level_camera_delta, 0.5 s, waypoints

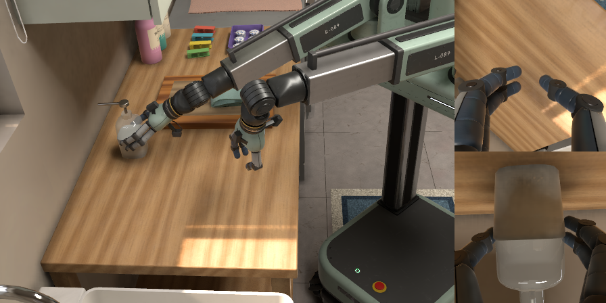R -366 986 1342, -84 53 8, -10 1 -100, 82, tips 0 -49 146, 12 50 147, -12 50 147. L -37 914 1106, -16 93 32, 43 36 -83, 23, tips 0 20 145, 12 -19 147, -12 -19 147. Camera 1051, -6 62 78, 100 9 0

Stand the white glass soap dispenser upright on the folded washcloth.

R500500500500500500488t500504500i500491500m500491500 L500500500t500500500i500500500m500501500
